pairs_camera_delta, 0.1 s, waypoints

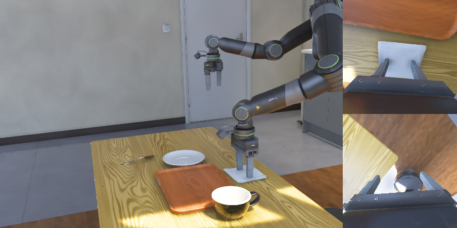R 206 -138 1789, 6 97 24, 52 -24 82, 110. L 249 192 1257, 6 97 24, -29 -21 93, 59. Camera 1271, -6 -97 -24

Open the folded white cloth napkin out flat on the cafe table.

R: position x=-1 y=+0 z=+0 rotation rx=+0.0 ry=+0.0 rz=+0.1 | L: position x=-4 y=-7 z=+33 rotation rx=+0.2 ry=+9.1 rz=+2.3 grip=+1
